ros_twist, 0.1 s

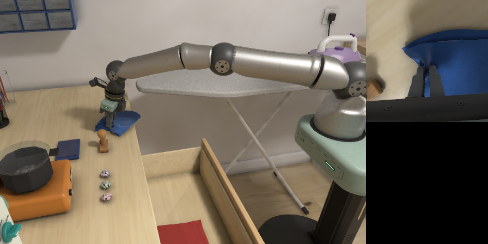R 752 -344 806, 22 -13 -97, -50 -87 0, 7. Base. Camera 725 653 1401, -22 -83 -52, -97 25 1

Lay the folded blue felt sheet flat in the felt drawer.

twist: {linear: {x: -0.032, y: -0.015, z: 0.071}, angular: {x: 0.00, y: 0.03, z: 0.00}}
gripper: {position: 0.005}
cmd_vel: {linear: {x: 0.000, y: 0.000}, angular: {z: 0.00}}
